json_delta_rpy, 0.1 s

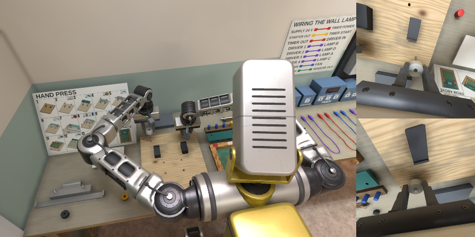R 484 93 60, 33 0 -94, 1 100 0, 32. L 488 268 101, 0 0 -100, 1 100 0, 31. Base. Camera -216 229 814, 72 -10 -68, -17 -99 -3

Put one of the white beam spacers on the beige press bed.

{"right": {"position": {"x": -0.1, "y": 0.8, "z": -7.1}, "grip": 0.21}, "left": {"position": {"x": 0.0, "y": 0.6, "z": -3.4}, "grip": 0.19}}
